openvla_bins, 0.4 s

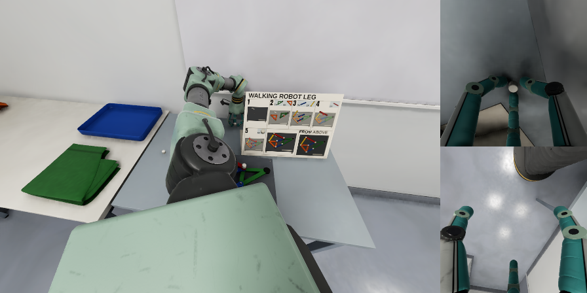R 423 371 -17, 0 67 75, 35 -70 62, 142, tips 0 -82 147, 71 41 147, -71 41 147. L 91 -143 894, 0 67 74, 0 -74 67, 27, tips 0 21 147, 19 -11 147, -19 -11 146. Base. Head 76 48. Camera 585, 0 -67 -74

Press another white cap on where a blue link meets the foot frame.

128 128 128 128 128 128 255 128 128 128 128 128 128 128 128 128 128 128 128 128 128 128 0 128 123 128 124 131 128 131 129 128 128 128 128 128 128
